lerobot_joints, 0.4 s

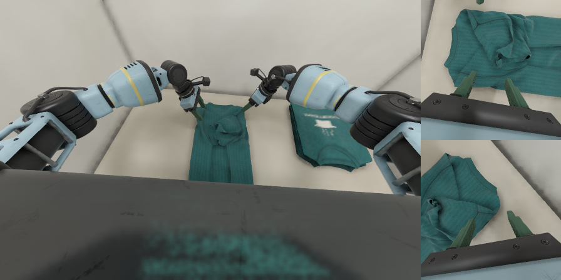R joints 97 23 -94 56 -82 54 -32, 668 -144 882, 24 36 -90, 86 -50 3, 71. L joints 92 25 -81 74 88 -67 -50, 581 73 905, 7 -39 -92, -99 8 -11, 62. Torso joints 467. Base. Camera 143 5 1371, 53 4 -85, 7 -100 0
{"right_j1.pos": 97.2, "right_j2.pos": 23.5, "right_j3.pos": -94.2, "right_j4.pos": 55.8, "right_j5.pos": -81.7, "right_j6.pos": 53.8, "right_j7.pos": -32.2, "right_grip.pos": 64, "left_j1.pos": 91.8, "left_j2.pos": 24.9, "left_j3.pos": -81.5, "left_j4.pos": 74.4, "left_j5.pos": 88.1, "left_j6.pos": -67.3, "left_j7.pos": -50.0, "left_grip.pos": 57, "t1.pos": 466.9, "forward.pos": 0.0, "left.pos": 0.0, "turn_left.pos": 0.0}

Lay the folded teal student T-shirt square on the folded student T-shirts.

{"right_j1.pos": 95.7, "right_j2.pos": 21.8, "right_j3.pos": -92.3, "right_j4.pos": 52.3, "right_j5.pos": -79.6, "right_j6.pos": 53.6, "right_j7.pos": -37.2, "right_grip.pos": 69, "left_j1.pos": 90.2, "left_j2.pos": 21.6, "left_j3.pos": -79.3, "left_j4.pos": 63.9, "left_j5.pos": 87.5, "left_j6.pos": -63.5, "left_j7.pos": -44.7, "left_grip.pos": 60, "t1.pos": 466.9, "forward.pos": 0.0, "left.pos": -0.2, "turn_left.pos": 0.0}
